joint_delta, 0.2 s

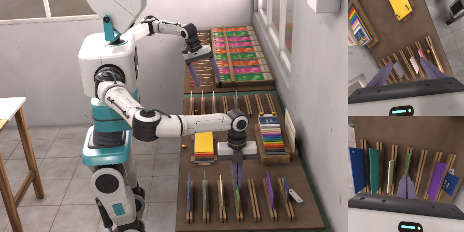R joints 80 67 -89 83 -93 82 -68, 480 -451 85, 0 0 -100, 100 -9 0, 2. L joints 87 65 -82 121 81 -78 -58, 462 242 192, 31 -14 -94, -85 40 -34, 100. Torso joints 409. Base. Camera 263 -1727 1039, 1 89 -46, 100 -5 -7

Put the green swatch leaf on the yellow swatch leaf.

R524506513510505536502498 L500501500500500500500500 B500500500
